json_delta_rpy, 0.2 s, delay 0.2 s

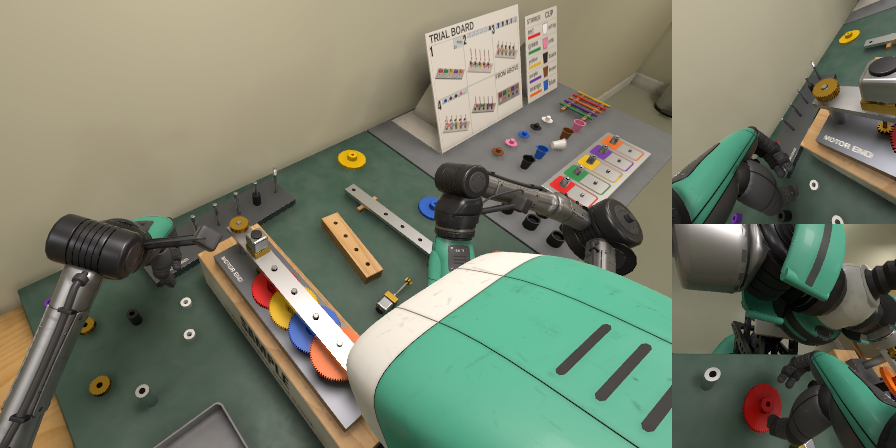R 302 -192 62, 0 0 -100, -79 61 0, 44, tips 15 17 124, 24 76 125, 7 76 125, -10 40 66, -22 39 60. L 598 151 114, 0 0 -100, -89 46 0, 14, tips 15 -26 124, 21 -56 126, 4 -56 126, -9 -33 67, -20 -34 61. Base. Camera 201 189 621, 48 -46 -75, -62 -78 8

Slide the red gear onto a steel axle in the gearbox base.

{"left": {"grip": 0.20, "thumb": {"thumb_x": -0.1, "thumb_y": 3.9, "thumb_z": 1.0}, "index": {"index_x": 0.0, "index_y": -7.2, "index_z": 2.1}, "middle": {"middle_x": 0.0, "middle_y": -3.8, "middle_z": 1.2}}}
